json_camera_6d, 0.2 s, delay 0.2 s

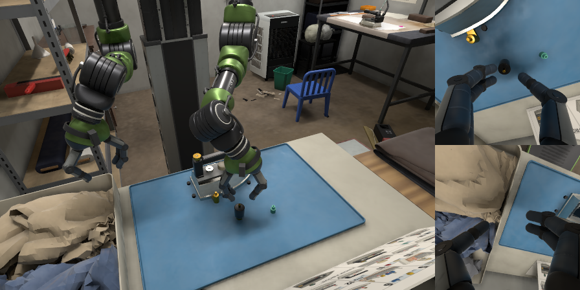R -281 65 648, 5 81 59, 72 -43 54, 58, tips 0 -38 136, 12 37 137, -12 37 137. L 66 131 701, 4 80 59, 99 4 -13, 35, tips 0 27 145, 12 -26 147, -12 -26 146. Base. Camera 1419, -4 -81 -59
{"right": {"position": [-0.281, 0.065, 0.648], "rotation": [-0.687, -0.400, 0.606, 0.725, -0.432, 0.537], "gripper": 0.058, "thumb": [0.000, -0.038, 0.136], "index": [0.012, 0.037, 0.137], "middle": [-0.012, 0.037, 0.137]}, "left": {"position": [0.066, 0.131, 0.701], "rotation": [0.129, -0.593, 0.795, 0.991, 0.043, -0.128], "gripper": 0.035, "thumb": [0.000, 0.027, 0.145], "index": [0.012, -0.026, 0.147], "middle": [-0.012, -0.026, 0.146]}, "base": [0.000, 0.000, 0.000]}

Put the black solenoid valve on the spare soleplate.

{"right": {"position": [-0.285, 0.066, 0.647], "rotation": [-0.677, -0.407, 0.613, 0.735, -0.419, 0.533], "gripper": 0.058, "thumb": [0.000, -0.038, 0.136], "index": [0.012, 0.037, 0.137], "middle": [-0.012, 0.037, 0.137]}, "left": {"position": [0.057, 0.140, 0.700], "rotation": [0.134, -0.587, 0.798, 0.990, 0.049, -0.130], "gripper": 0.035, "thumb": [0.000, 0.026, 0.145], "index": [0.012, -0.026, 0.147], "middle": [-0.012, -0.025, 0.146]}, "base": [0.000, 0.000, 0.000]}
